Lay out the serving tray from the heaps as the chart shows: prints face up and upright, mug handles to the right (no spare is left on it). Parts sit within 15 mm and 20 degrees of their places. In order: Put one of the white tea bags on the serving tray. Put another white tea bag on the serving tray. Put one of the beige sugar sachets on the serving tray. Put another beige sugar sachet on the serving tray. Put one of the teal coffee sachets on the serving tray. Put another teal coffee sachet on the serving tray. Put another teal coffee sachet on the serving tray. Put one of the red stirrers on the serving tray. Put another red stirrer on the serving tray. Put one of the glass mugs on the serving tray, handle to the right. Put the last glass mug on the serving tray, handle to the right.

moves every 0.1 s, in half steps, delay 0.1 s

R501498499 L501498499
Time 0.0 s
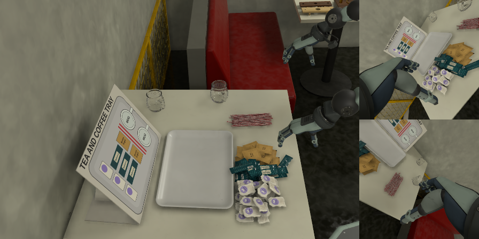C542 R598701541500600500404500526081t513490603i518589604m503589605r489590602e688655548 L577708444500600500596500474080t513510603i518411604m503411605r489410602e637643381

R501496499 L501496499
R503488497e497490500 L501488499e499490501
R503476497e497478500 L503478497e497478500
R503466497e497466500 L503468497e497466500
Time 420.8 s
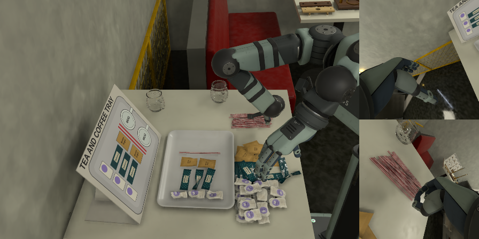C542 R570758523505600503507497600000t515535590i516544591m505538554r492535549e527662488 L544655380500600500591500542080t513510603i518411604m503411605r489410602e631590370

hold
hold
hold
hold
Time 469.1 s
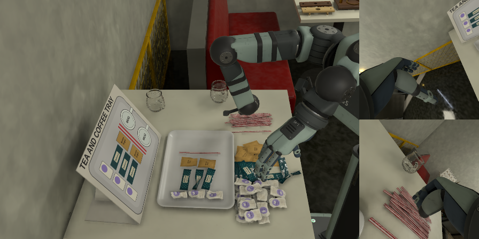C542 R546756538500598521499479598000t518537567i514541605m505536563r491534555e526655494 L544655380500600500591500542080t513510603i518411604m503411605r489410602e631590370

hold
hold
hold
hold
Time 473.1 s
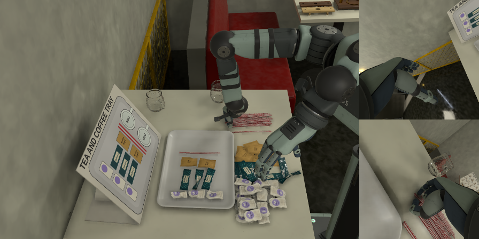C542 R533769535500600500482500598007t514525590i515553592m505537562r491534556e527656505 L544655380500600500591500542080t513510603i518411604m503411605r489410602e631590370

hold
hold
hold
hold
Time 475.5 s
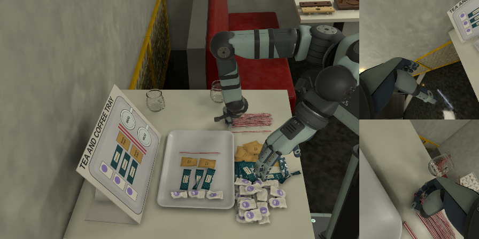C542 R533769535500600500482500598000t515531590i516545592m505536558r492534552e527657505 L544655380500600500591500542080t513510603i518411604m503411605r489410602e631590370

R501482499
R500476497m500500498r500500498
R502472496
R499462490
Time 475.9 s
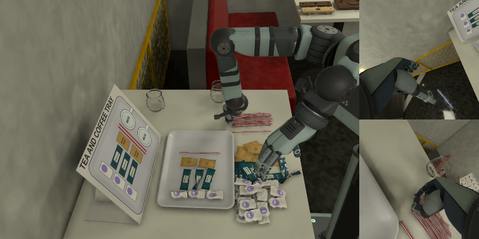C542 R533766535500600500482500598000t514531590i516545592m505536556r492534550e527654505 L544655380500600500591500542080t513510603i518411604m503411605r489410602e631590370

R497456489m500501499r500501499
R496458490
R497466491
R499482493
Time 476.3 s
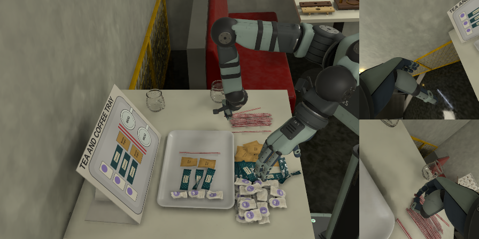C542 R532757533500600500482500598000t514531590i516545592m505537555r492535549e528645505 L544655380500600500591500542080t513510603i518411604m503411605r489410602e631590370

R501494499
hold
hold
hold
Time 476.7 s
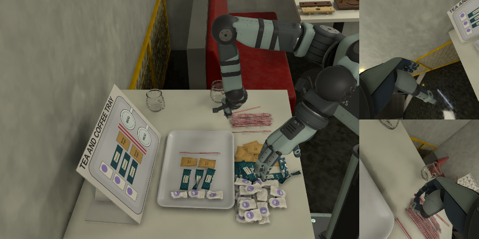C542 R531756533500600500482500598000t514531590i516545592m505537555r492535549e528643505 L544655380500600500591500542080t513510603i518411604m503411605r489410602e631590370

hold
hold
hold
hold
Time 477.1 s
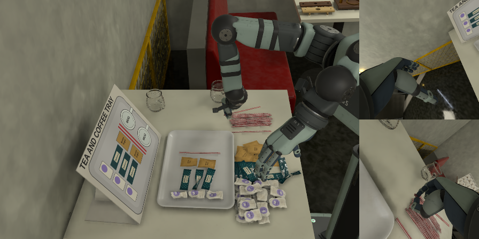C542 R531756533500600500482500598000t514531590i516545592m505537555r492535549e528643505 L544655380500600500591500542080t513510603i518411604m503411605r489410602e631590370

hold
hold
hold
hold
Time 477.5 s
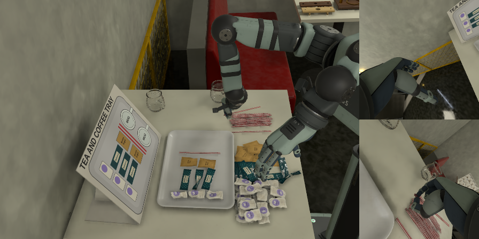C542 R531756533500600500482500598000t514531590i516545592m505537555r492535549e528643505 L544655380500600500591500542080t513510603i518411604m503411605r489410602e631590370

hold
hold
hold
hold
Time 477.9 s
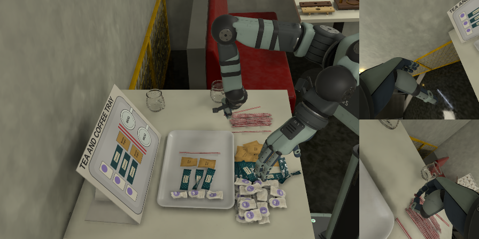C542 R531756533500600500482500598000t514531590i516545592m505537555r492535549e528643505 L544655380500600500591500542080t513510603i518411604m503411605r489410602e631590370

hold
hold
hold
hold
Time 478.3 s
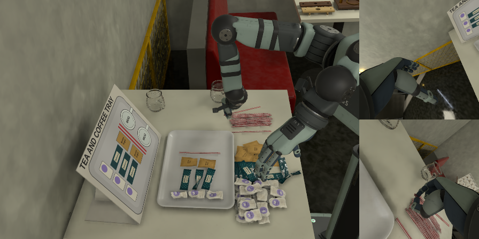C542 R531756533500600500482500598000t514531590i516545592m505537555r492535549e528643505 L544655380500600500591500542080t513510603i518411604m503411605r489410602e631590370

hold
hold
hold
hold
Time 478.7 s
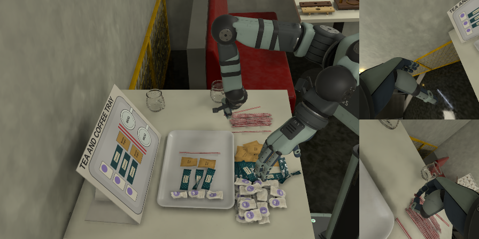C542 R531756533500600500482500598000t514531590i516545592m505537555r492535549e528643505 L544655380500600500591500542080t513510603i518411604m503411605r489410602e631590370

hold
hold
hold
hold
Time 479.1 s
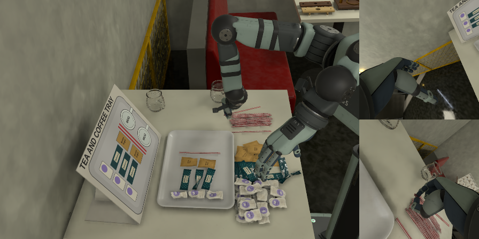C542 R531756533500600500482500598000t514531590i516545592m505537555r492535549e528643505 L544655380500600500591500542080t513510603i518411604m503411605r489410602e631590370

hold
hold
hold
hold
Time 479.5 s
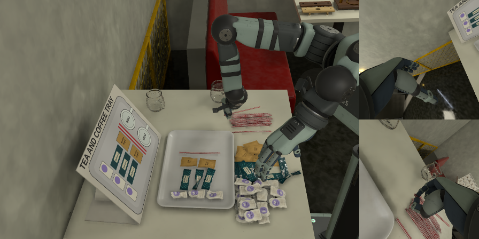C542 R531756533500600500482500598000t514531590i516545592m505537555r492535549e528643505 L544655380500600500591500542080t513510603i518411604m503411605r489410602e631590370

hold
hold
hold
hold
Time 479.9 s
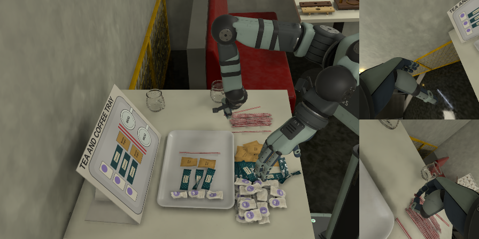C542 R531756533500600500482500598000t514531590i516545592m505537555r492535549e528643505 L544655380500600500591500542080t513510603i518411604m503411605r489410602e631590370

hold
hold
hold
hold
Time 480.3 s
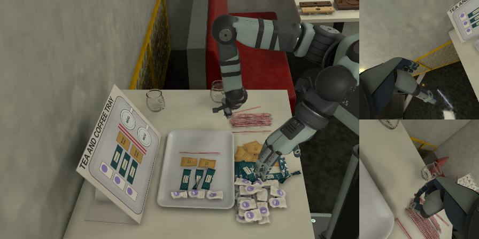C542 R531756533500600500482500598000t514531590i516545592m505537555r492535549e528643505 L544655380500600500591500542080t513510603i518411604m503411605r489410602e631590370

hold
hold
hold
hold
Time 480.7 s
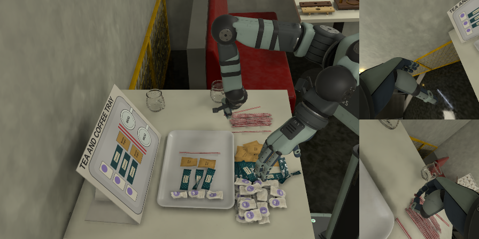C542 R531756533500600500482500598000t514531590i516545592m505537555r492535549e528643505 L544655380500600500591500542080t513510603i518411604m503411605r489410602e631590370

Rt502503499i501496497r500501499
hold
hold
hold
